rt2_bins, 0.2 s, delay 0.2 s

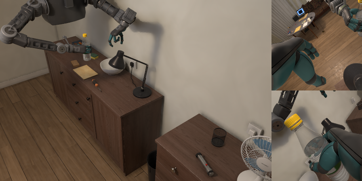R 309 9 1249, -44 83 -34, 88 47 0, 36, tips 15 21 123, 20 71 124, 5 74 124, -13 80 121. L 599 93 1355, 1 -1 -100, 15 99 0, 62, tips 15 -8 124, 24 -85 125, 6 -85 125, -10 -40 66. Base. Camera 1986 -838 2107, -64 51 -57, 63 78 0

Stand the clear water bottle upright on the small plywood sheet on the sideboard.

0 128 128 128 128 128 128 198 128 128 128 128 128 128 128 128 128 128 128 128 128 128 128 128 128 128 89 128 128 128 128 128 128 128 128 128 128 128 128 114 128 128
